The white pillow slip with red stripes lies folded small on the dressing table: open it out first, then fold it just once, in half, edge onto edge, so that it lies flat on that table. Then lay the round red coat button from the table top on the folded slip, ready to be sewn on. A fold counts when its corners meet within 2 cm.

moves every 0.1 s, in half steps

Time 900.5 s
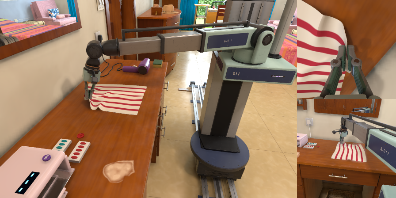C531 R429612443476596489413473460003e467557456

hold
R508498498500504504500
R517492497497510511500
R529486494495518519500
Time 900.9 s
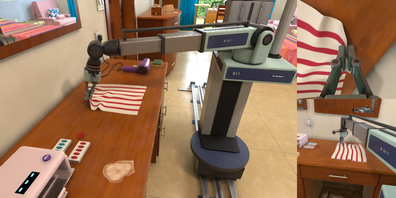C531 R430612443474596489412471461003e469557456

R537482492493526527500
R545480489494530532500
R548478487493534535500
R549478489493534535500
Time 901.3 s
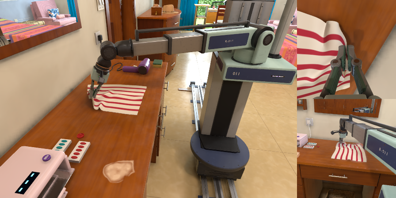C531 R436609442458590491413457476003e484557454

R551480488493534535500
R551484488493534535500
R553486487493534535500
R554490486496536533500
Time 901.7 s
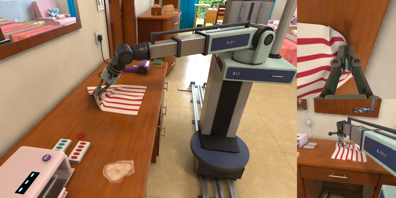C531 R444607440440580497420440494003e501560450

R555492483502538529500
R557498482505540527500
R559500481506542525500
R559502481506542525500
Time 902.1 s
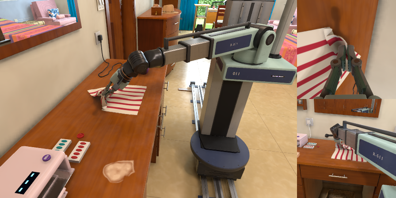C531 R453606437430570512430429509003e515564441

R560504483506542525500
R559508481506542525500
R557510482507542524500
R554514481507542524500
